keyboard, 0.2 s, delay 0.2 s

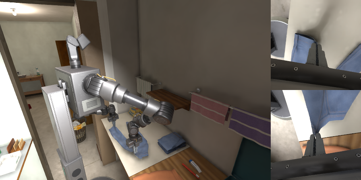R -37 747 781, 3 100 4, 85 -5 52, 3. L -271 822 1246, 1 99 10, 86 -6 50, 3. Base. Camera 874, -2 33 94, 100 5 0

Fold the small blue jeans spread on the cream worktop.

R> d3 r1 w3 e1 z2 L> d8 r15 w6 i1 e1 l2 x3
